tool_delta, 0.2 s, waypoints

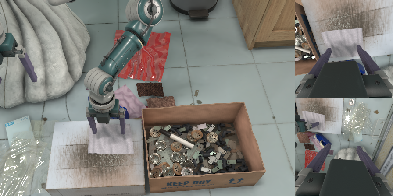R -339 588 449, 0 100 0, -100 0 -6, 80. L -125 814 415, 0 100 -9, -100 0 2, 78. Camera 986, 0 84 55, 100 1 0

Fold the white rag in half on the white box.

R500500500 L500502500500500500500
